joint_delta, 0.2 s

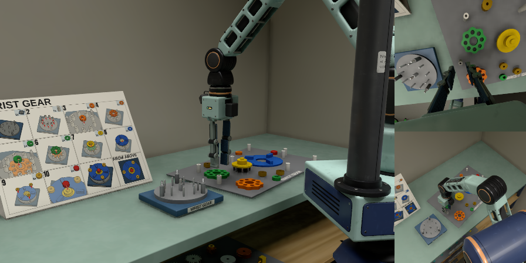R joints -30 32 9 105 -6 44 1, 413 290 85, 0 0 -100, 66 -75 0, 34. Torso joints 381. Base. Camera -691 492 386, 97 -12 -19, -12 -99 0

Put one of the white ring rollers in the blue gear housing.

R496522495503497475509500 B500500500
